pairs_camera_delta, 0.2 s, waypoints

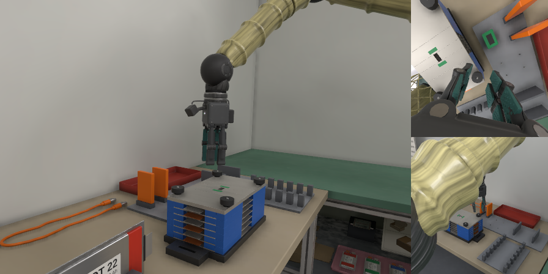R 22 53 761, -3 99 13, -22 -13 97, 40. Base. Camera 1130, 3 -99 -13

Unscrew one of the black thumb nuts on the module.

position x=+10 y=+3 z=+1 rotation rx=-0.1 ry=+4.7 rz=+0.1 | base forward=+0 left=+0 turn_left=+0.0
